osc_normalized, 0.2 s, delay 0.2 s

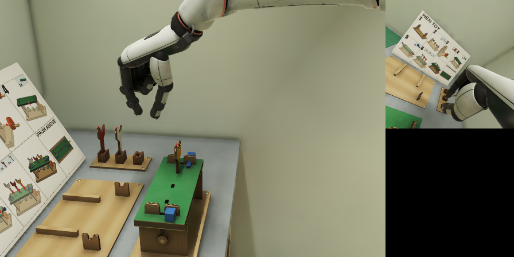R 648 -143 206, 8 -13 -99, 100 -3 9, 6, tips 21 47 177, 22 86 179, 9 62 106, -14 57 94, -30 56 84. Base. Camera 301 630 534, 27 -87 -41, -96 -29 -1

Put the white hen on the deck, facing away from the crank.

[0.155, -0.124, -0.033, -0.001, 0.017, 0.028, 0.92, 0.000, 0.000, 0.000, 0.000, 0.000, 0.000, 0.000, 0.000, 0.000, 0.000, 0.000, 0.000, 0.000, 0.000, 0.000, 0.000, 0.000, 0.000]
